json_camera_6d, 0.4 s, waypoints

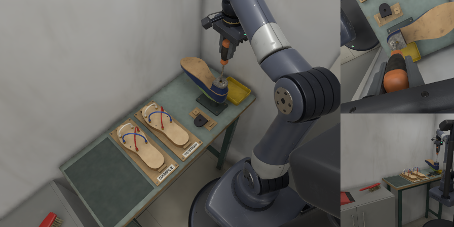R 190 -208 796, 5 55 84, -57 -67 47, 29. Base. Camera 884, -7 -55 -83
{"arm": {"position": [0.190, -0.208, 0.796], "rotation": [-0.817, 0.503, -0.281, -0.574, -0.669, 0.473], "gripper": 0.029}, "base": [0.000, 0.000, 0.000]}

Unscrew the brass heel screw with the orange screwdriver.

{"arm": {"position": [0.190, -0.206, 0.799], "rotation": [-0.612, 0.676, -0.411, -0.789, -0.488, 0.372], "gripper": 0.000}, "base": [0.000, 0.000, 0.000]}
